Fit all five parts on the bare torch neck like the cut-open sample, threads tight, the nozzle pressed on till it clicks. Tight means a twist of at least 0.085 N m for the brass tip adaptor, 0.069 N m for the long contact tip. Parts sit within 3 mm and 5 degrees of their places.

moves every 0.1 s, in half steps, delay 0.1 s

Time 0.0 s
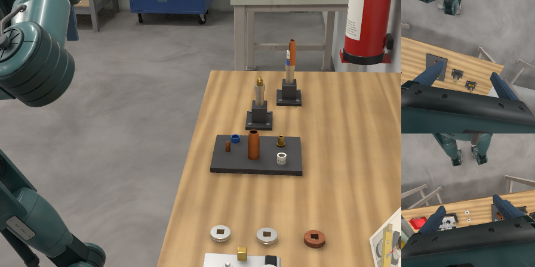C530 R431580465501600503511497599110e442561400 L471587572501600503505497600110e404538600

hold
B504500500
B514500500
B528500500
B541500499
B551500499
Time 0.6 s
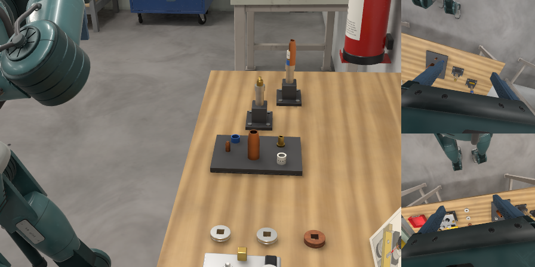C530 R441580464501600503511497599110e452561399 L482587571501600503505497600110e415538600

B558500499
B560500499
B560500499
B557500499
B549500499
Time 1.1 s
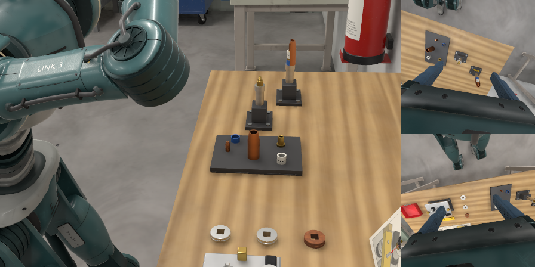C530 R474580461501600503511497599110e484561397 L515587568501600503506497600110e448538597

B539500500
B526500500
B512500500
hold
hold
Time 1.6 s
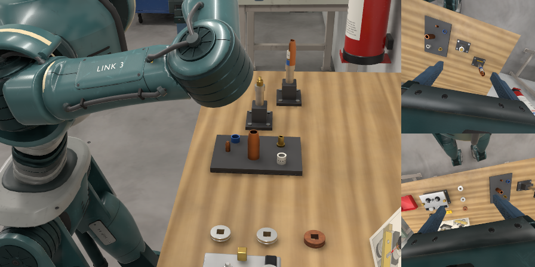C530 R486580460501600503512497599110e497561395 L527587567501600503506497600110e460538596

hold
hold
hold
hold
L497508496500498500489
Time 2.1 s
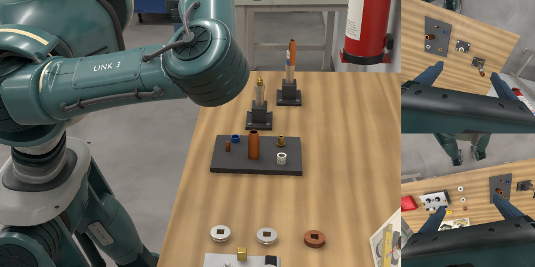C530 R485580460501600503512497599110e496561396 L527587567501600503506497600110e460538596

L496518489500496500479
L493530481500492500500
L490542473500488500482
L488554465500484500500
L485564462500482500487
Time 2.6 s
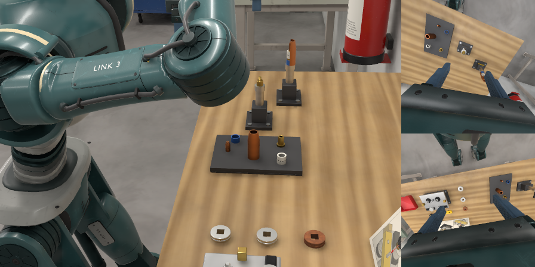C530 R486580460501600503512497599110e496561395 L524597561501600503497497600078e461539596

L482572458500480500500
L481574456500480500487
L481576456500480500500
L482578454498478499487
L483576457498480499500
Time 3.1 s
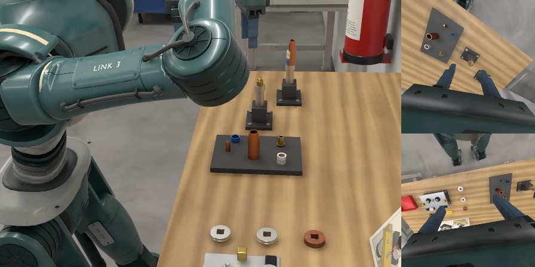C530 R486580460501600503512497599110e496561396 L519617549500600504477496597047e467539593

L484570459498482499497
L488558464498484499500
L489550466500486500500
L493534477500490500500e527508486
L495520487500494500500e513514500
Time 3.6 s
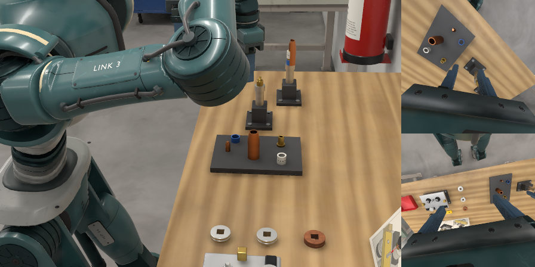C530 R486580460501600503512497599110e496561396 L516632539500600504464496593044e477539586

L498510495
hold
hold
hold
L497506496
L493516492
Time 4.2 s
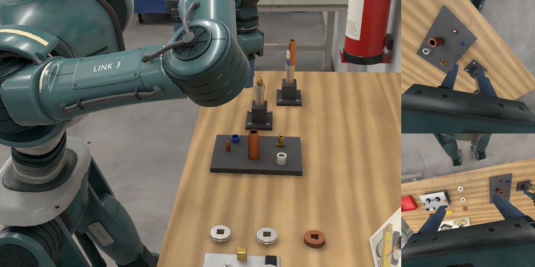C530 R486580460501600503512497599110e496561396 L516634538500600503463497593044e478540586

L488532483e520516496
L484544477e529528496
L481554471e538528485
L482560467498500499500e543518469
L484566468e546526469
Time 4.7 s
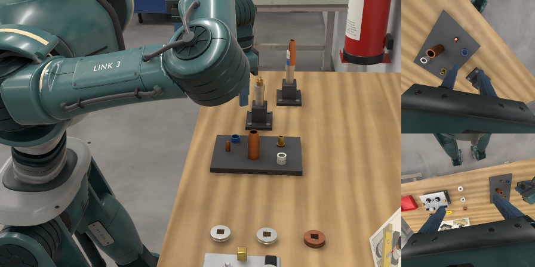C530 R486580460501600503511497599110e496561396 L512647531500600503463497593044e487546582

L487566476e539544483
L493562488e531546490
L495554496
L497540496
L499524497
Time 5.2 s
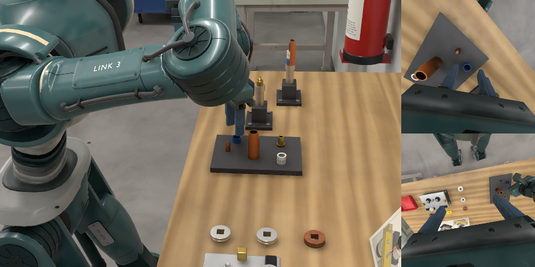C530 R486580460501600503512497599110e496561396 L509662528500600503463497593044e495555577

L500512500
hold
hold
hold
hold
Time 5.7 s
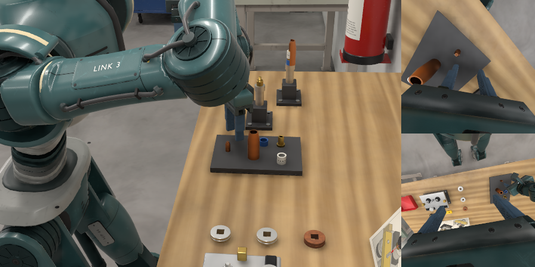C530 R486580460501600503511497599110e496561396 L509664528500600503463497593044e496556577

L508498502
L517496501
L530494503
L539492503
L546496497
L546500491
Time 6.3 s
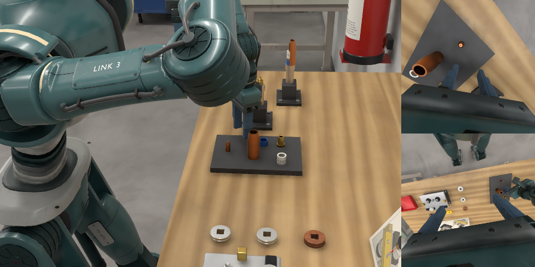C530 R486580460501600503511497599110e496561396 L517662528500600503463497593044e497557576

L542506482
L534508479e522508468
L521504483e515500474
L510500494500500500500e506498487
L502500501
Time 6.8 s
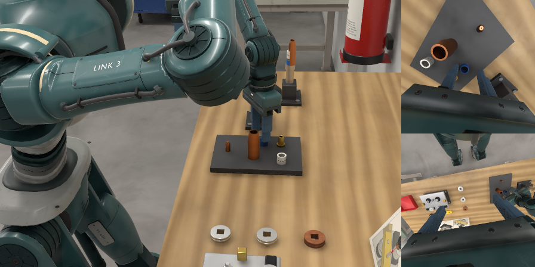C530 R486580460501600503511497599110e496561395 L525663524499600503463497593044e501558570

hold
hold
hold
L499500502
L499500506500498500500 B499499498
L498500513 B499498495
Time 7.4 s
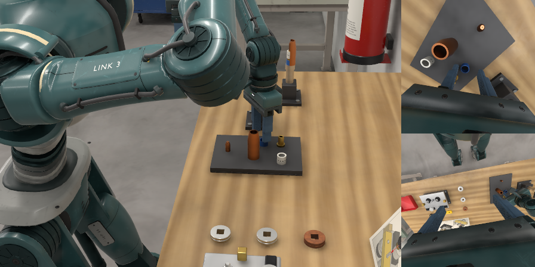C530 R485580460501600503512497599110e496561395 L525663525499600503462497593044e500558571

L496500518500496500500 B499497493
L496500522500496500500 B500496491
L495500529500496500500 B499494488
L495500533500494500500 B499493486
L494500537500494500500 B499493485
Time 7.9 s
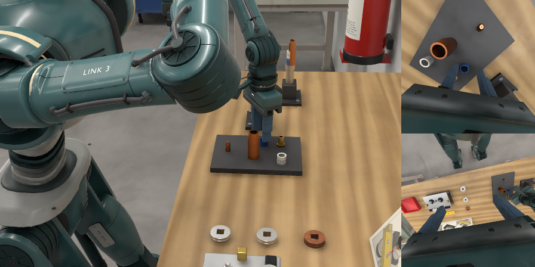C530 R484580454501600503516497599110e492561390 L525663525499600503462497593044e500557570

L492500540500494500500 B499492483
L492500545500492500500 B498491481
L492500549500492500500 B498491480
L490500553500492500500 B498491479
L491500556502490501500 B498490478
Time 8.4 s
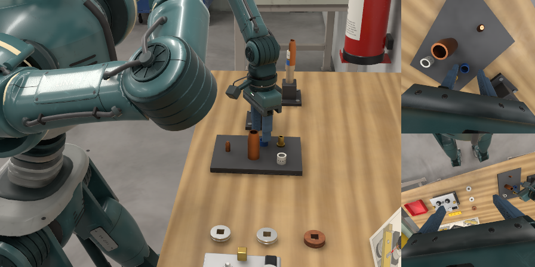C530 R480580445501600503523497597110e484561380 L525663525500600502462498593044e499557570

L491500556502490501500 B498489477
L491500556500492500500 B498489476
L488500558500490500500 B498489476
L489500557500490500500 B498489477
L491500556500492500500 B498489477
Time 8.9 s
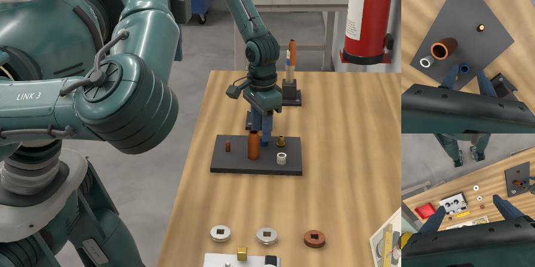C530 R475580434502600503531497595110e473561369 L525663525500600502462498592044e496559569

L491500556502492501500 B498490477
L490500553502490501500 B498490478
L491500551500490500500 B499490479
L493500548501492498500 B499491481
L493500543503494499500 B498492482
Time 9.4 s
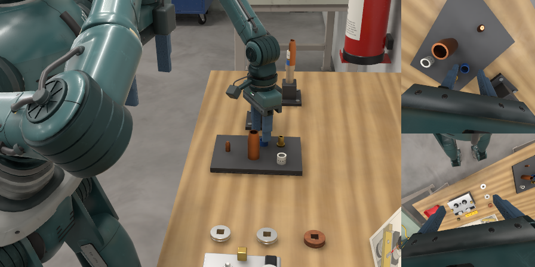C530 R470580424502600503539497592110e463561359 L525663524500600503462497593044e491562569

L494502541500494500500 B498493484
L494500537500494500500 B499493485
L496500531502494501500 B499494487
L497500525502496501500 B499495489
L496500518500498500500 B500496492
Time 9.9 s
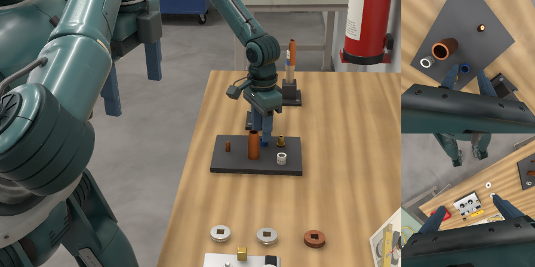C530 R466580418502600503544497590110e455561354 L525663524499600503462497593044e486567569

L498500514500498500500 B500497494
L500500509
L500500504
hold
hold
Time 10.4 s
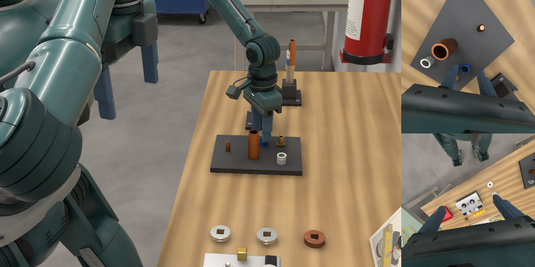C530 R465580417502600503545497589110e453561352 L525663525499600503463497593044e486566569

hold
L502504496500500500497
L505508494500500500496
L507516494
L508520493
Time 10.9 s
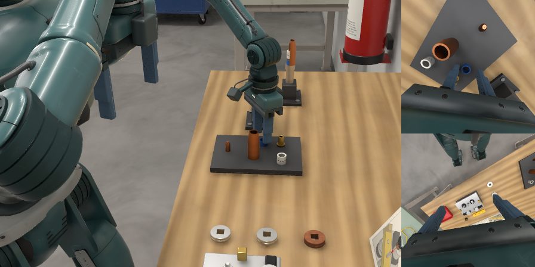C530 R465580417502600503545497589110e453561352 L526665524499600503463497593040e487568568

L504518495
L501514498
hold
hold
hold
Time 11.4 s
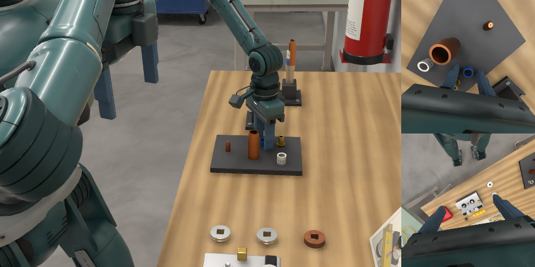C530 R465580417502600503545497589110e453561352 L527668523499600503463497593040e490569567

hold
L500500500500500500494
hold
L499500497500500500494
hold
L500500500500500500494
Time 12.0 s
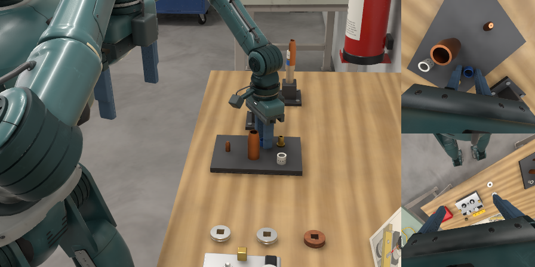C530 R465580417502600503545497589110e453561352 L527668523499600503463497593030e490569566

hold
L500500500500500500494
hold
L500500500500500500494
hold
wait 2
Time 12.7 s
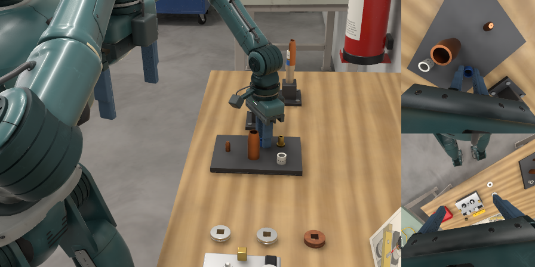C530 R465580417502600503545497589110e453561352 L527668523499600503463497593021e490569566

L500490500e489510510
L500478500e482508516
L500462500e476502518
L501446503e480486510
L500432509e479450503
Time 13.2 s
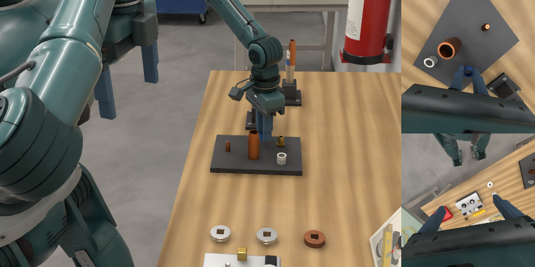C530 R465580417502600503545497589110e453561352 L527660523500600503462497593021e485569570

L501422522e476422495
L500418538e462414495
L500418551
L500426560
L503432568
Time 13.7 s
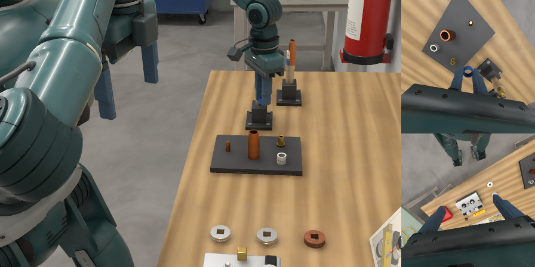C530 R465580417502600503545497589110e453561352 L527639534500600503463497593021e474548569

L503452574
L504470577
L504486571
L502496561
L501502545
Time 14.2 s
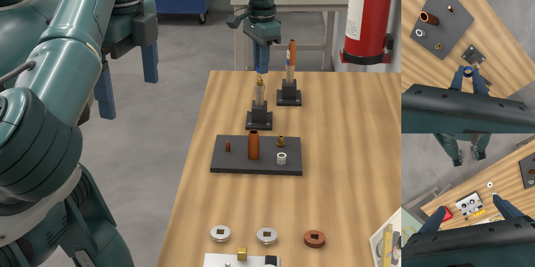C530 R465580417502600503545497589110e453561352 L527631553499600503463497593021e465544570

L500502529
L500502513
hold
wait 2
L500502500
L502506501
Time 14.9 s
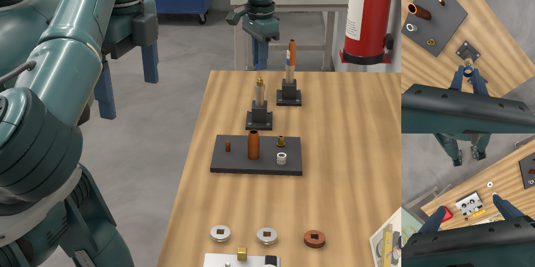C530 R465580417502600503545497589110e453561352 L527632557499600503463497593021e464544570

L501510503
L501512503
L502512501
L500512500
L500510500
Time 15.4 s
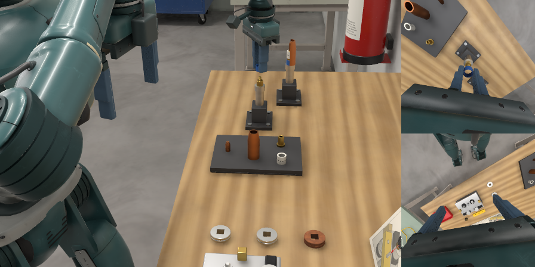C530 R465580417502600503545497589110e453561352 L528634557499600503463497593021e465545571

L500510500
L502512501
L501512503
L501512503
L502512501
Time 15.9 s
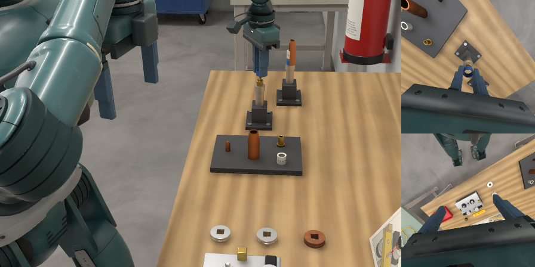C530 R465580417502600503545497589110e453561352 L528638558499600503462497593021e466547571

L502512501
L502510501
hold
hold
hold
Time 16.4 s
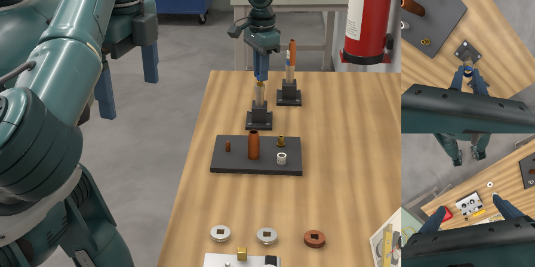C530 R465580417502600503545497589110e453561352 L528640558499600503463497593021e467548572

L499500497
L497502496
hold
hold
L500502500
hold
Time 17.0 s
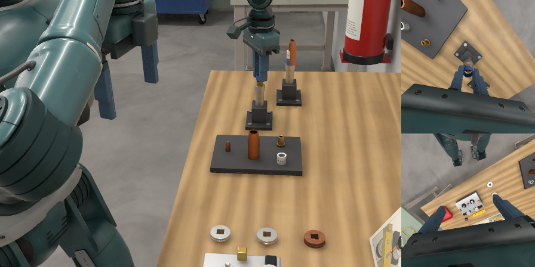C530 R465580417502600503545497589110e453561352 L528640557499600503463497593021e467548571

L498504499
L500504500
L500504500
L500504500
hold
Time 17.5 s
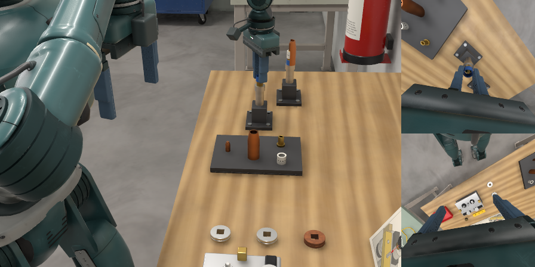C530 R465580417502600503545497589110e453561352 L528641557499600503463497593021e467548572

L498504499
L500506500
hold
L500504500
hold
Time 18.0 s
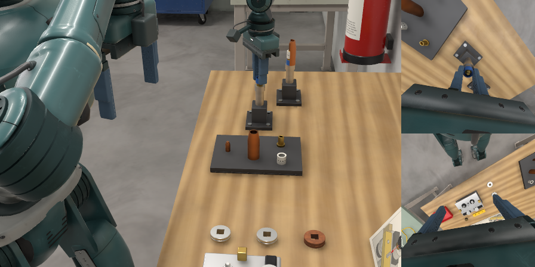C530 R465580417502600503545497589110e453561352 L528642557499600503463497593021e468549572

L500504500
hold
L500502500
L501502498
L501504498
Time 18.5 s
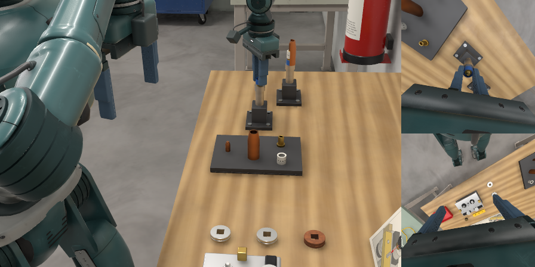C530 R465580417502600503545497589110e453561352 L528643557499600503463497593021e468549572

L500506500
hold
L500504500
L500504500
hold
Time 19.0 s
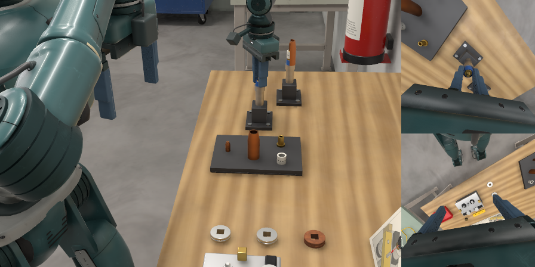C530 R465580417502600503545497589110e453561352 L527644557499600503463497593021e469550572

L500502500
hold
hold
L499502502500500500515
hold
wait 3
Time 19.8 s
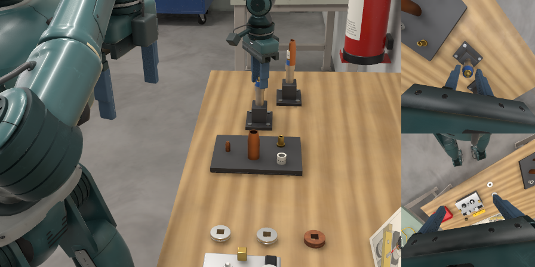C530 R465580417502600503545497589110e453561352 L527645557499600503463497593036e469550572

L501494498
L501486498
L502474501e494482495
L499468502
L501468498
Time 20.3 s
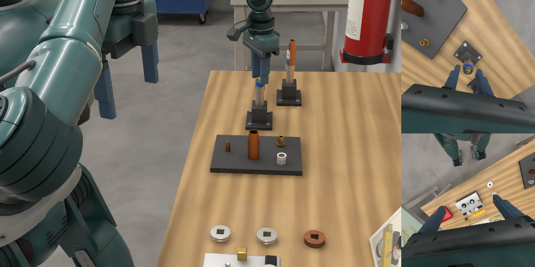C530 R465580417502600503545497589110e453561352 L527640557500600503462497593036e467547571

L502472496
L501484498
hold
hold
L501500498
L502500492
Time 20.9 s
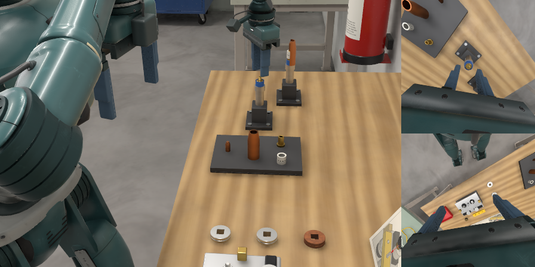C530 R465580417502600503545497589110e453561352 L528636557500600503463497593036e466545571

L501498483
L503496470
L504494460
L509494449
L511498439
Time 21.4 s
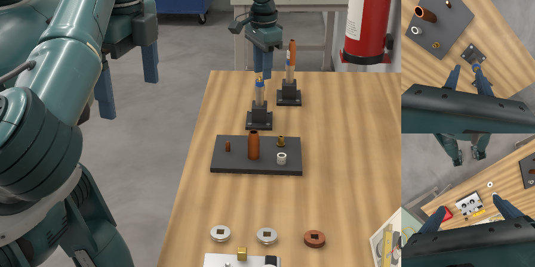C530 R465580417502600503545497589110e453561352 L529634548500600503463497593036e469546570

L515506430
L519516427e543530494
L521528428e550540493
L521538432e553550492
L521548441
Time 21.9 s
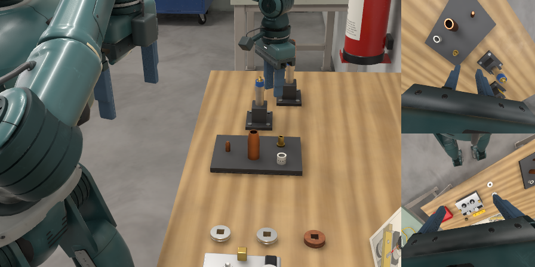C530 R465580417502600503545497589110e453561352 L534640529499600503463496593036e481556568

L516554452
L511558468
L506560483499502497500
L503554493
L501546498
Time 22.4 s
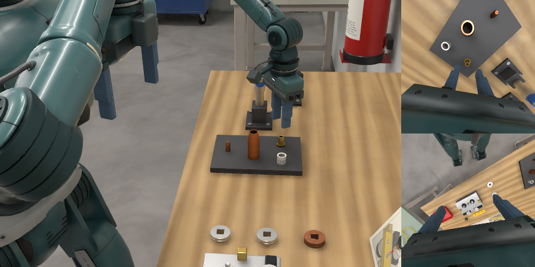C530 R465580417502600503545497589110e453561352 L537656521500600503463497593036e492561563

L500536500
L500524500
L502512501
hold
hold
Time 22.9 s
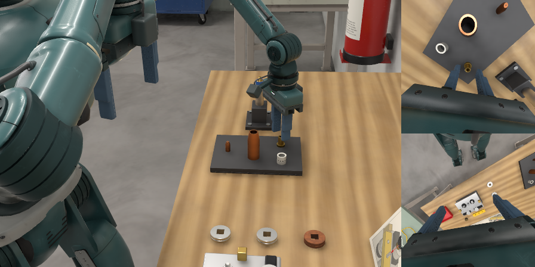C530 R465580417502600503545497589110e453561352 L537661521500600503463497593036e495563561

hold
L498504499500500500497
L498508499500500500493
L500512500
L500516500500500500497
L500518500
